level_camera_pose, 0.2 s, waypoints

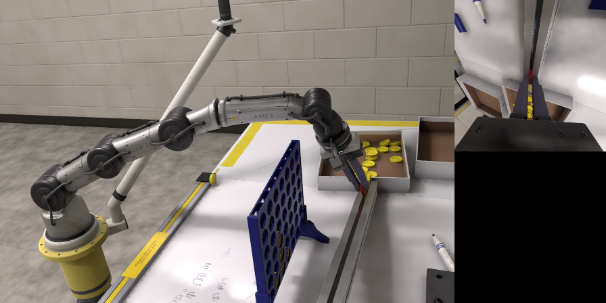R 227 556 852, 40 90 15, -89 34 30, 6. Camera 626, -6 45 89, 99 14 0
R557639463540590515411534530006

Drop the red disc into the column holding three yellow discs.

R557638463540591515411534530007
